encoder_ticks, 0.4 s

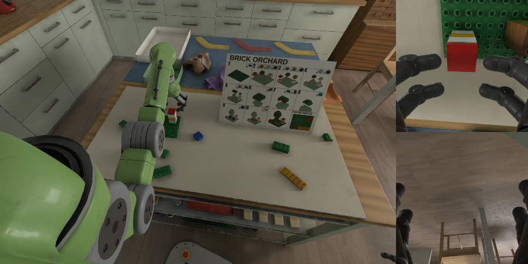R joints 52 -15 42 90 124 135 68, 306 -528 824, 3 -21 -98, 99 12 0, 126, tips 18 -74 147, 18 74 147, -18 74 147, -18 -74 147. L joints 19 22 61 27 56 -141 -36, 590 370 938, 2 -1 -100, -32 95 -2, 42, tips 18 29 131, 18 -29 131, -18 -28 131, -18 28 130. Torso joints 675. Base. Head 24 52. Camera 102 30 1515, 56 25 -79, 40 -92 0
2641,1874,2529,3070,3455,3582,2826,126,18,-74,147,18,74,147,-18,74,147,-18,-74,147,2267,2298,2742,2355,2680,449,1638,42,18,29,131,18,-29,131,-18,-28,131,-18,28,130,675,0,0,2048,2316,2640

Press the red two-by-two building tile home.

2641,1874,2529,3070,3455,3582,2826,126,18,-74,147,18,74,147,-18,74,147,-18,-74,147,2267,2299,2761,2341,2690,436,1654,35,19,23,131,18,-24,131,-18,-24,131,-18,23,130,675,0,0,2048,2317,2640
